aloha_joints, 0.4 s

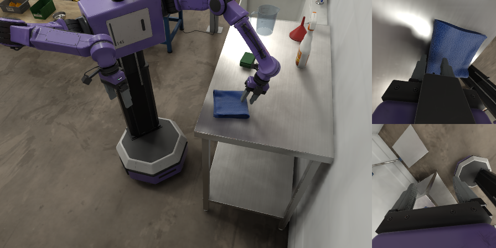R joints 140 46 54 110 -38 -92 -31, 491 -194 1182, 18 0 -98, -92 -35 -17, 86. L joints 112 21 -1 61 28 -78 -30, 562 363 943, -17 -30 -94, -46 -82 34, 37. Torso joints 838. Camera 1306 -314 1951, -58 27 -77, 48 88 -5
[1.963, 0.375, -0.013, 1.061, 0.490, -1.356, -0.524, 0.39, 2.450, 0.798, 0.937, 1.911, -0.672, -1.603, -0.539, 0.91, 0.838]

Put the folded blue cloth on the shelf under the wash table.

[1.918, 0.373, -0.002, 1.048, 0.484, -1.314, -0.546, 0.39, 2.451, 0.799, 0.936, 1.911, -0.671, -1.603, -0.539, 0.91, 0.838]
